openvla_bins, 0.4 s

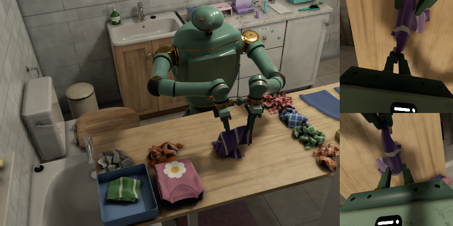R 267 70 1643, 25 85 47, 6 47 -88, 30. L 376 61 1649, -7 89 46, -8 -46 88, 13. Base. Camera 1243, -7 -78 -62

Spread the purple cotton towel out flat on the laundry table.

108 112 117 131 142 113 69 131 109 116 121 128 129 22 128 128 128
